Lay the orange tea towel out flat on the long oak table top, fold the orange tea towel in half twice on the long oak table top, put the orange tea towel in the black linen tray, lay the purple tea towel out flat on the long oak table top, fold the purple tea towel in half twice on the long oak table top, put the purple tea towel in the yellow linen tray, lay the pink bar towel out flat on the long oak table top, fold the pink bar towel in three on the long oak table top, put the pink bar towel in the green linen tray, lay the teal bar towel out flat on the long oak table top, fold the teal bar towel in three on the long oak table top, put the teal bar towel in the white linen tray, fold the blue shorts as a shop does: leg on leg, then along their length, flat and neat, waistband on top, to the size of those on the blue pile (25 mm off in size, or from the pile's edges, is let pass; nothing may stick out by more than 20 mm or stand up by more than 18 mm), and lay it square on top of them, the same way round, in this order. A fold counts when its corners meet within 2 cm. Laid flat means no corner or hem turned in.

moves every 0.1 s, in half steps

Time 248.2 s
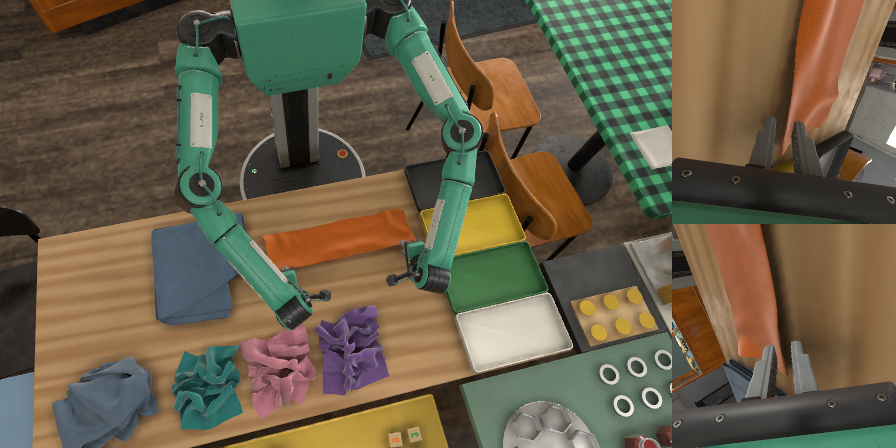C566 R475819349484573567517569429022e425741376 L563819369484574566483432572029e592741417

R494466518467500493500 L494466516469500493500
R494468516467500491500 L494466516467500493500
R497470514469500491500 L497470514467500493500
R497470514469500493500 L499472514469500493500
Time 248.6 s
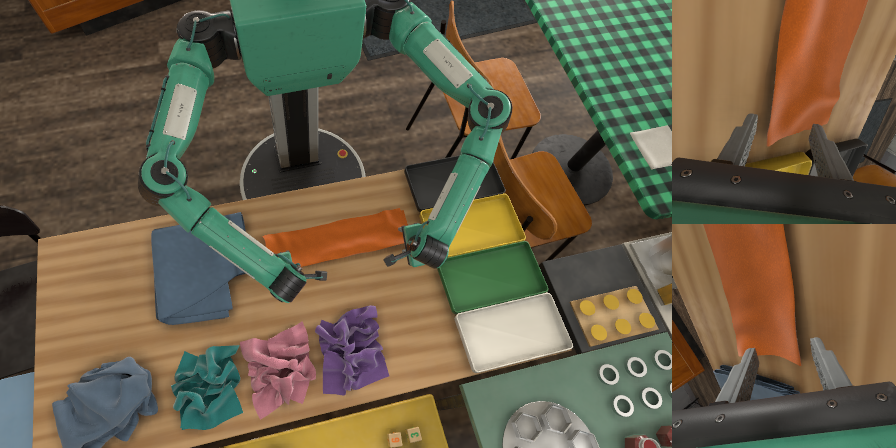C566 R474812352488587547521548415056e409729376 L562812372489588546480453586056e606728425

R496474520467500493500 L496474522467500493500
R493476525465500490500 L493476527465500490500
R493476531465500490500 L493476531465498490500
R491476531465500490500 L493476531465498492500
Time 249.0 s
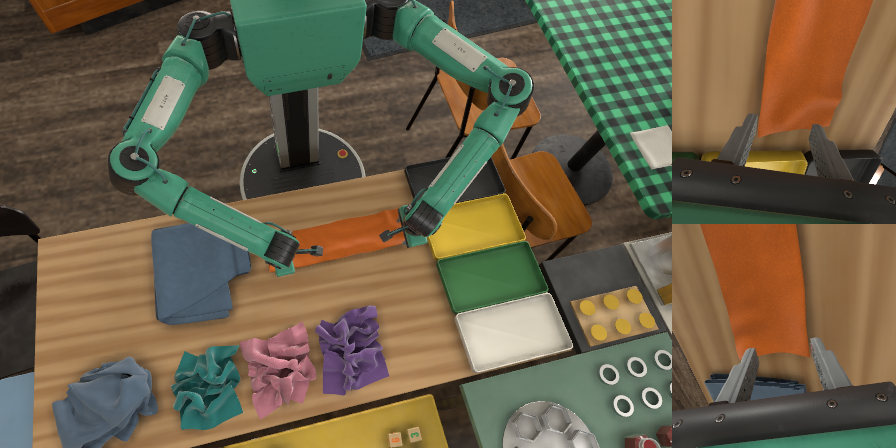C566 R473807357494597523523523406056e396720379 L561807377495597522477477595056e617719434

R491476529465500490500 L493476529465500492500e532468537
R493478527467500491500 L493478527467500493500e525468533
R496484520480500494500 L496486518478500496500
hold
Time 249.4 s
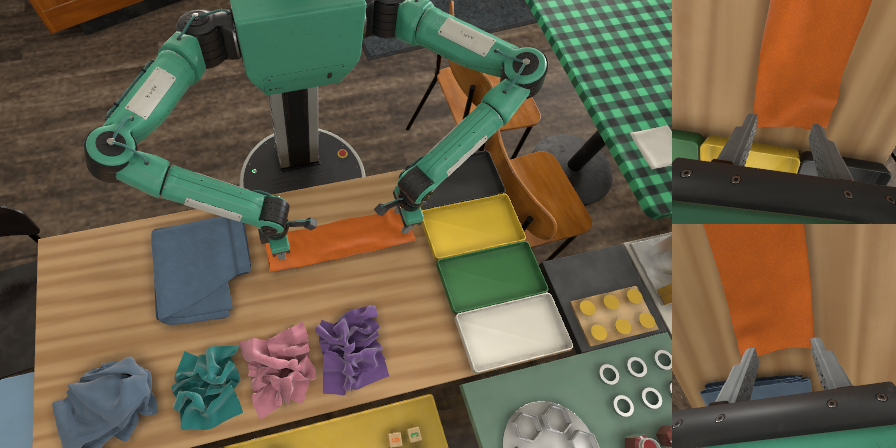C566 R472803363500600501524501403056e387714382 L559803383500600499476501597056e623713441

R500498498500500500500 L500498500
hold
R500498504500498500504 L498498500502498500504
R506500517498486500500 L489500493502486498500
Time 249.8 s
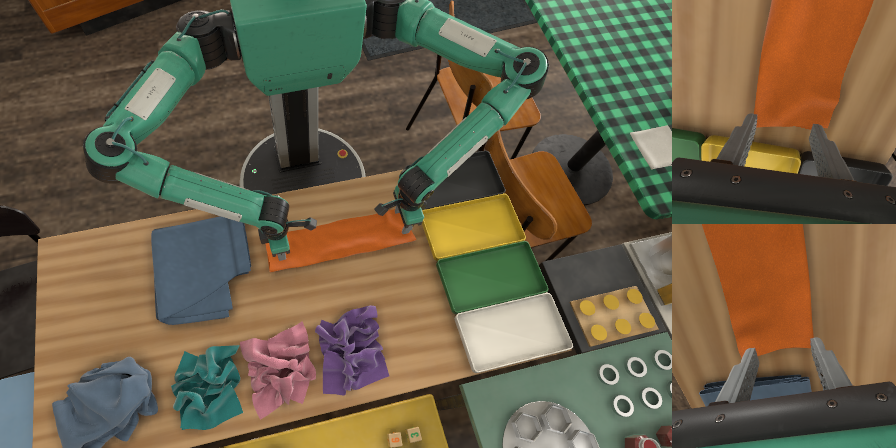C566 R472803362500600501524501403060e387714382 L560803382500600500476500597060e623713441

R516502526496472502500 L481502484502472498500
R521504530496464502500 L476504478504464498500
R521502528496462502500e523496492 L476504478504462500500
R523502528496464500500e525494492 L476502480504464500500
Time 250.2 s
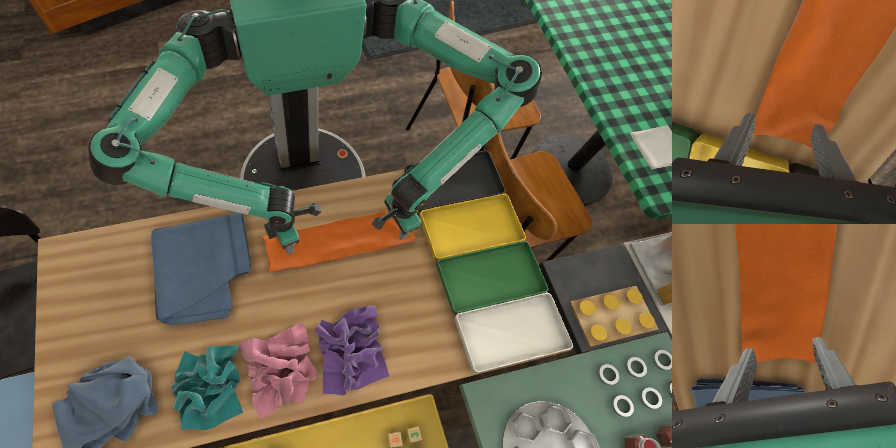C566 R476804368499600498547498412060e391714381 L555805378500600503453498588060e618714435

R523502528496464500500 L476500480502464498500
R523504528496464500500 L474502477502464498500
R523504528496464502500 L474504477504464500500
R523504530496464502500 L476506480504464500500
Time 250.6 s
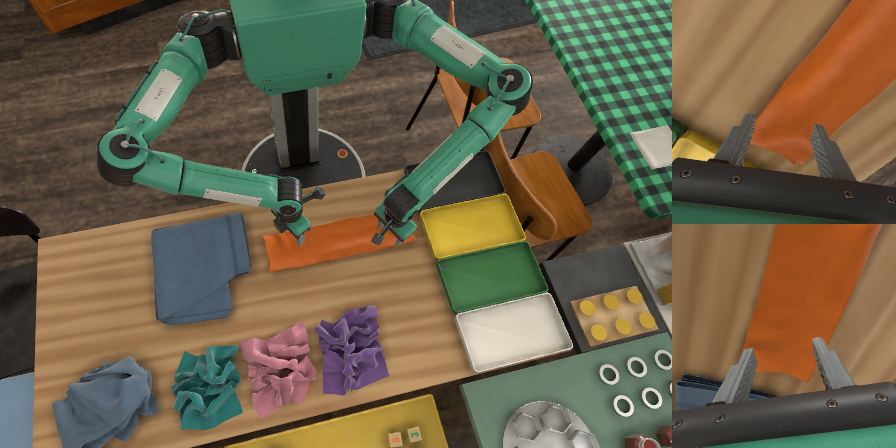C566 R481805373500600494569496427060e396713380 L550805373500600506431496573060e612715430

R521504530496464502500 L478504480504464498500
R521504530496464500500 L478502480504464498500
R521502532496462500500 L476502480502464498500e468502475
R523502530496464502500 L476504478502464498500
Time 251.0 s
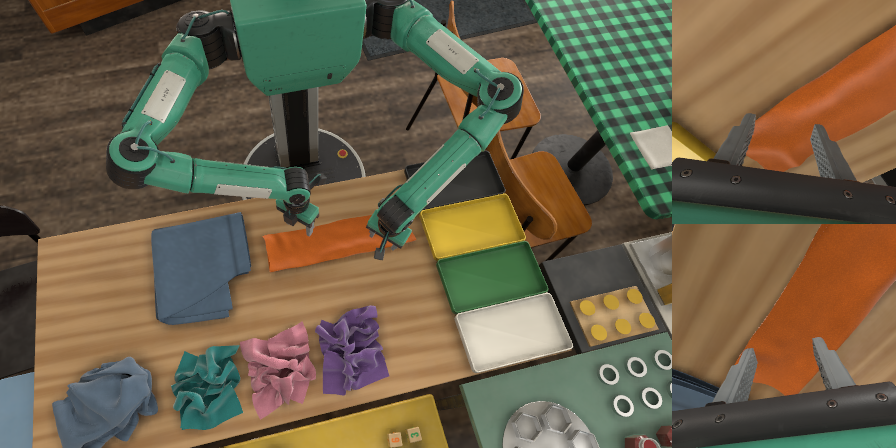C566 R486806380501600491586494449060e400713378 L545807368499600508414495551060e606716425

R525504529496464502500 L474502477504464500500
R530508521496466502500 L469506485504464498500
R535512515496468502500e547500493 L462508494502466496500
R539514512496468504500e553502491 L456510498502468496500
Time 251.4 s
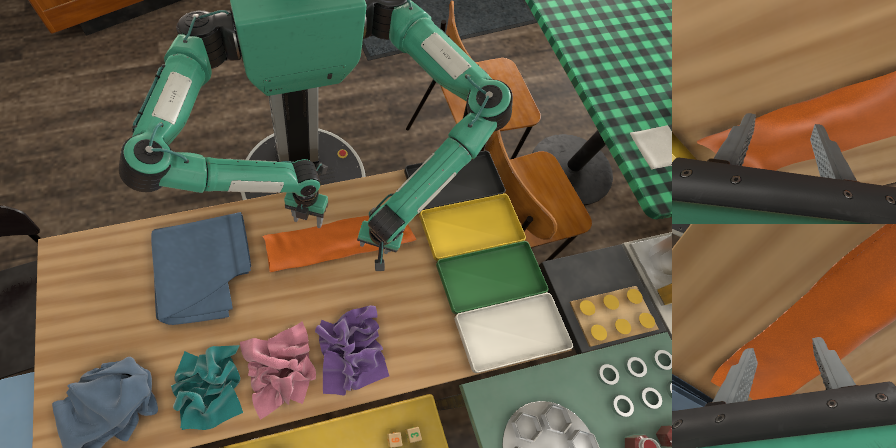C566 R492808384502599489596495473060e408713377 L538808364498599511404495527060e600718420

R539512512496468504500e551506493 L456510498504468496500
R539512512496468504500 L458510500504468496500
R539512512496468504500 L458512500504468496500
R539510514496468504500 L458510498504468496500
